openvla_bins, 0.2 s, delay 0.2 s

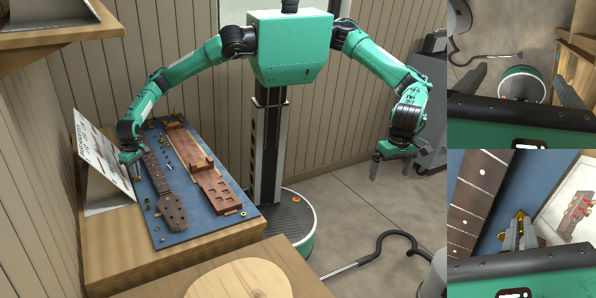R -362 102 1344, 3 86 51, -43 47 -77, 8. L 541 82 1060, 2 85 53, -98 12 -16, 110. Base. Camera 833, -2 -85 -52

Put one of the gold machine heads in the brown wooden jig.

127 120 123 128 128 128 0 128 128 128 128 128 128 255 128 128 128
